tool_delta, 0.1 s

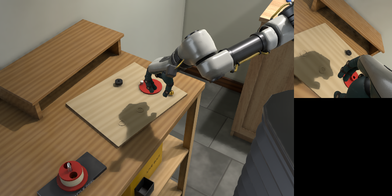R 41 648 733, 0 100 0, -82 0 57, 29, tips 15 25 124, 24 68 125, 6 69 125, -10 41 66, -22 39 60. Camera 1548, 0 68 73, 100 -1 0

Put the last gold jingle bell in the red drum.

R463497508500500518501t500500500i500500500m500500500r500500500l500501499
